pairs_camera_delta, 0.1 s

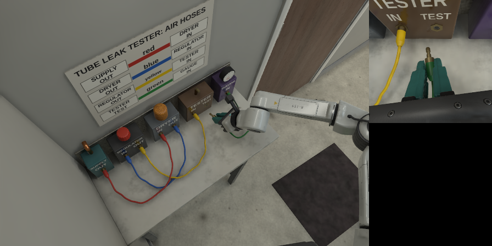R 136 -19 1102, -47 -5 88, 69 -65 32, 15. Camera 1041, -1 -45 -90

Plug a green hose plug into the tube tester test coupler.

position x=-6 y=-14 z=+9 rotation rx=+0.1 ry=+3.5 rz=+6.8 grip=-15
